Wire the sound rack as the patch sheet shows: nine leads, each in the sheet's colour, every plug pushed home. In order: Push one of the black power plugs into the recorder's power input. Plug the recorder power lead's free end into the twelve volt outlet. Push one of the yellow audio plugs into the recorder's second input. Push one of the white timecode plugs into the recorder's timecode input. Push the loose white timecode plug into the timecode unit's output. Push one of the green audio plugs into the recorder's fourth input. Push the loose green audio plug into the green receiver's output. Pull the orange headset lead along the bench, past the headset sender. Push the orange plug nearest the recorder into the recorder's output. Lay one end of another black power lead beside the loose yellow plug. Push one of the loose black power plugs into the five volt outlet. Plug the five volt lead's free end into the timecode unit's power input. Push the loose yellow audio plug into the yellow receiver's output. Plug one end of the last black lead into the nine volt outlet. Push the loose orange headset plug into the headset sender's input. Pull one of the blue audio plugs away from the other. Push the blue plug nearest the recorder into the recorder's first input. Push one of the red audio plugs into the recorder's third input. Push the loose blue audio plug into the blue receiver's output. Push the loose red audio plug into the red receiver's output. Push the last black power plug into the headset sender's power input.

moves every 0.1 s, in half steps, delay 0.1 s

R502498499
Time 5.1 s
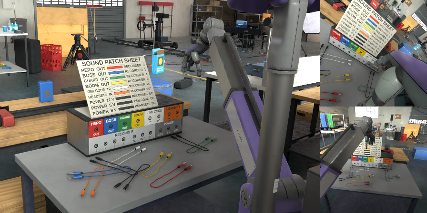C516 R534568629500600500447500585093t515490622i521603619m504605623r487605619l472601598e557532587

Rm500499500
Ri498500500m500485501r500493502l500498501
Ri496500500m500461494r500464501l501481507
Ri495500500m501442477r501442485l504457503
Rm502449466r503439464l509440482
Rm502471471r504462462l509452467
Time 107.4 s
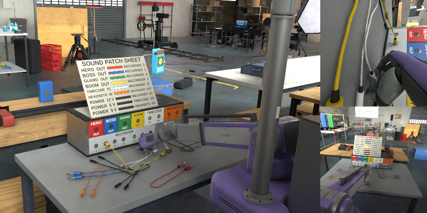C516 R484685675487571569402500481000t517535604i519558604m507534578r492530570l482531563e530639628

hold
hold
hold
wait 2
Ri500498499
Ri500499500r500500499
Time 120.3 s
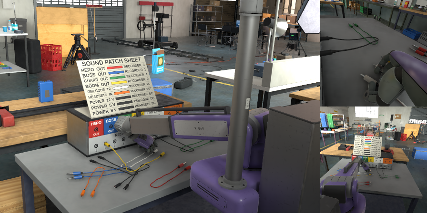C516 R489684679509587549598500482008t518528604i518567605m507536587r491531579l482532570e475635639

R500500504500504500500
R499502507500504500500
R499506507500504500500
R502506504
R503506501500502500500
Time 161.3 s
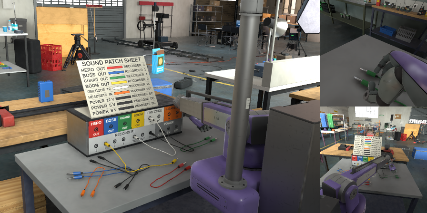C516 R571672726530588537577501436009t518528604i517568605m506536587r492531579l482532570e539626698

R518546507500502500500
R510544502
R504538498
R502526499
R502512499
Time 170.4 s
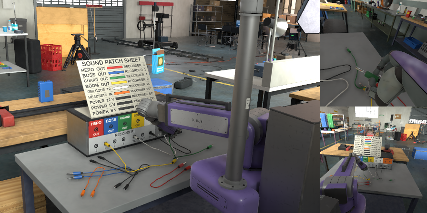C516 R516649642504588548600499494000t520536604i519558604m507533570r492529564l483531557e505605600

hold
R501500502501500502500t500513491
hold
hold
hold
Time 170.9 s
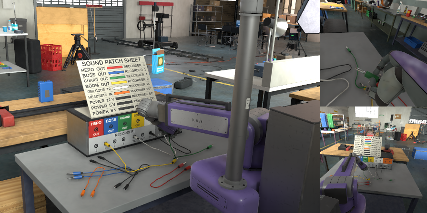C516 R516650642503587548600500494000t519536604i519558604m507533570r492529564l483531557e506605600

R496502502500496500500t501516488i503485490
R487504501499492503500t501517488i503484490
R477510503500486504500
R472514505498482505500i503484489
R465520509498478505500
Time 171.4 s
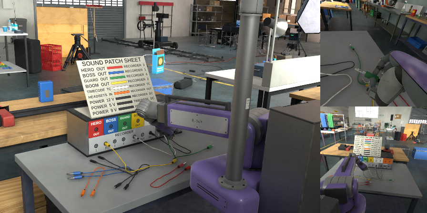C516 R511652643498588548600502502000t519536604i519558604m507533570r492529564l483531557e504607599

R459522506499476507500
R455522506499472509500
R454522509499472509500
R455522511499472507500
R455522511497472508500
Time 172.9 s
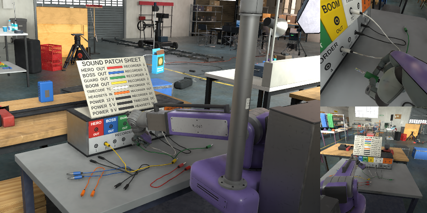C516 R473672661458586529580520557000t519536604i519558604m507533570r492529564l483531557e493620612

R467518545496486506500t500517486i503485490
R474514537498490505500
R482508529
R482506525
R485500522
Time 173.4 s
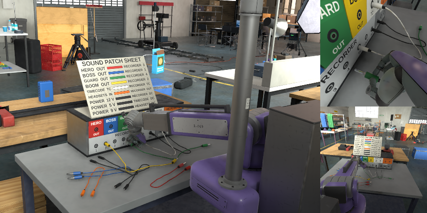C516 R466676670453585524575524562000t518537604i519558604m507533570r492529564l483531557e489623621

R489498520
R495496513
hold
hold
hold
hold
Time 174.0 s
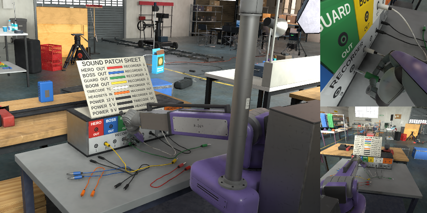C516 R464676673453585524575524562000t518537604i519558604m507533570r492529564l483531557e487623624

Rt501517486i503484489
R501498502498500501500t502518485i504483488
R500496504494500502500
R500494504493498503500i504483488
R500494504493498503500
R502496504
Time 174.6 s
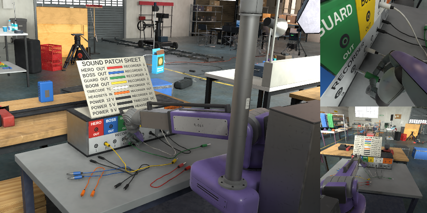C516 R464675674452585520574527562000t518537604i519558604m507533570r492529564l483531557e487622626

R502498504
R500498504
R498496505
R498496505
R497496503
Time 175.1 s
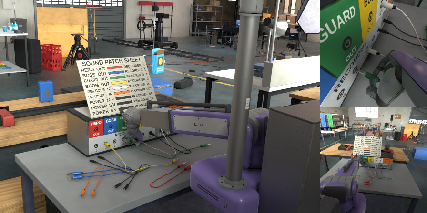C516 R463675675452585519574528562000t518537604i519558604m507533570r492529564l483531557e487622628

R497498503
R497498503
R496498506
R494498507
R495498509
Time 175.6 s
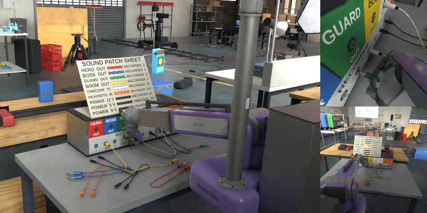C516 R461675676452585519574528561000t518537604i519558604m507533570r492529564l483531557e485622629

R502498499
hold
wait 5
R500498500
R499498503
R496498506
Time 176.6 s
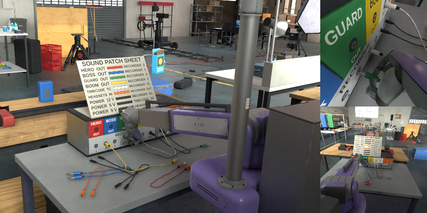C516 R461675676452585519574528561000t518537604i519558604m507533570r492529564l483531557e485622629

R495498509
R494498511
R492500512
R492500512
R491500510
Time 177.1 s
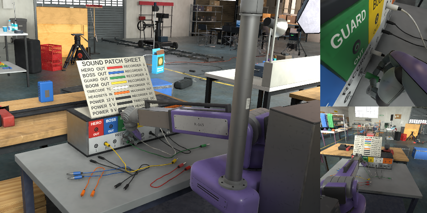C516 R460675678452585520574528561000t517537604i519558604m507533570r492529564l483531557e484622631

R491500510
R489500511500500500500
R488500514
R487502516
R489502515
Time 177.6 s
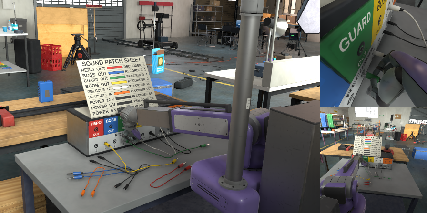C516 R459675679452585520574528561000t517537604i519558604m507533570r492529564l483531557e482622633

R491502515
R492502512
hold
hold
R495502504
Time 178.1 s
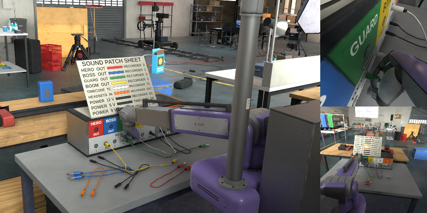C516 R458675680452585520574528561000t516537604i519558604m507533570r492529564l483531557e482622634

R498502501t503516490i503487492
Rt501505497i501495498r500500499
Rt500499500i500501500r500500499
Rr499500500
Rt500499500i500501500r499500500
Rt500499500r500500499
Rt500496502i499503501r500500499
Rt500492500i499507501m500500504r500500503l500500504
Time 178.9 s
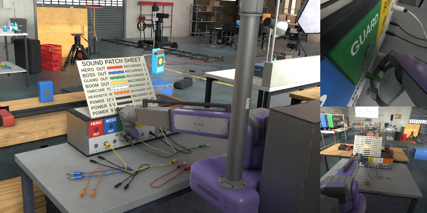C516 R458675681452585520574528561000t517535604i519560604m507533570r492529564l483531557e482622633

Rt500490499i498509501m500500507l500500505
Rt501495499i499506501m500502511r499502509l500501510
Rt501499500i500501500m500503507l500500505
Rt501502500m500501505r500501504
R504496498m500501503r500501503l500501502
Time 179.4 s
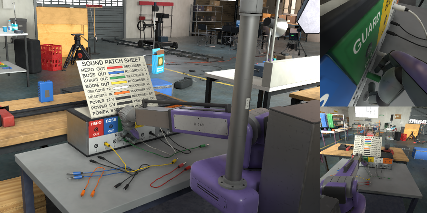C516 R458675681452585520574528561010t517527604i517569606m507534581r491530573l482531565e481622634

R508490492m500501503r500501503
R512482488m500501503r500501504l500501506
R519472479m500501503
R527466471m500501503
R534464468
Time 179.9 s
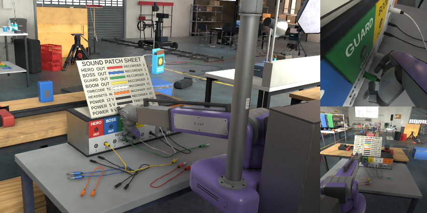C516 R460672678452585520574528561008t518528604i518568605m507535585r492531578l482532570e485618630

R539464470
R546468476501504497500
R552474480499512494500
R558478482500520489500
R564480486501526487500
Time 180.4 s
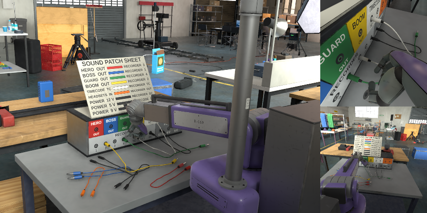C516 R471664671455587522578526558008t518528604i518568605m507536586r492531578l482532570e493612623

R573482488503530486500
R581484492502534484500
R586484492502534484500
R589484490502534484500
R592482491501534482500
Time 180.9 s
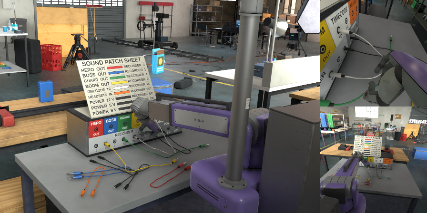C516 R491660669473590533592514535008t518528604i518568605m507536586r492531578l482532570e498609621

R591480494501534482500
R587484500501534482500
R583492506502534484500
R574498516502536488500
R570502522500538496500
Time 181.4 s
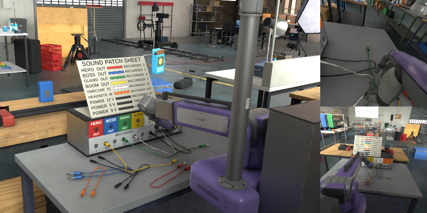C516 R513657669496592539600501508008t518528604i518568605m507536586r492531578l482532570e505609626

R566510528499538498500
R564516533499538498500
R562518539499536498500
R560516540500536500500
R560516540500536500500
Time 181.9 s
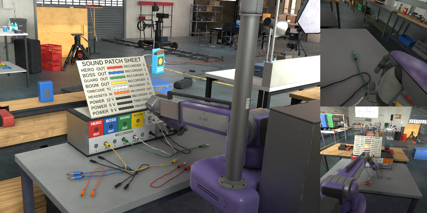C516 R530660677510592538597500476008t518528604i518568605m507536586r492531578l482532570e512613642

R558516540500536500500
R558516538500536500500
R557518537500538500500
R559518536500536500500
R562516539499536498500
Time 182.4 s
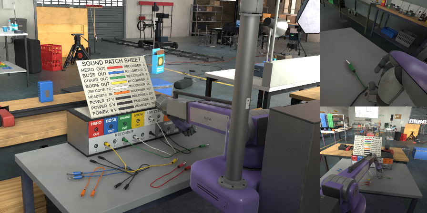C516 R544665686521592533584500446008t518528604i518568605m507536586r492531578l482532570e521617661

R560516540500536500500
R555518537500536500500
R547518530500534500500
R541518524502530499500
R532526519502520499500
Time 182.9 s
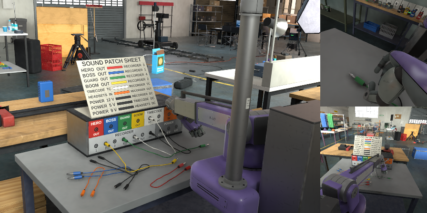C516 R558670695530592525564500423008t518528604i518568605m507536586r492531578l482532570e532621679

R526536515500510500500
R517544508500504500500
R510546504
R504538500
R503526497
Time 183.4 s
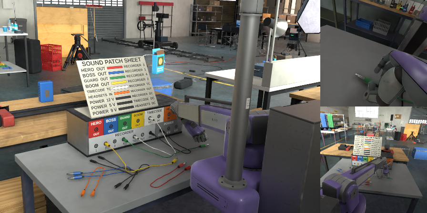C516 R563680698532592523558500418008t518528604i518568605m507536586r492531578l482532570e535631684

R501512497
R501504497
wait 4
R501498497
hold
hold
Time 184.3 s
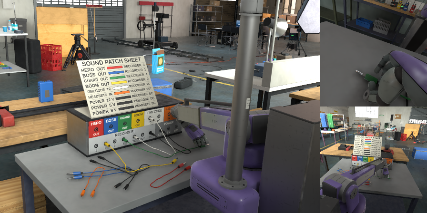C516 R563682698532592523558500419008t518528604i518568605m507536586r492531578l482532570e535632683

hold
R501498497
R502500495
R504504494
R507508495498500501500
R506508498
R503508497
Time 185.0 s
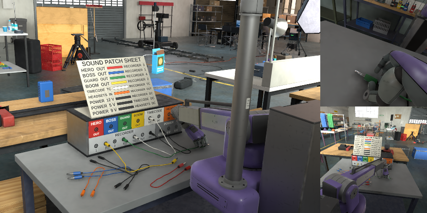C516 R564684697532592522558499419008t518528604i518568605m507536586r492531578l482532570e536633683

R503508497
R501508497
R502508499
R502508499
R502508499
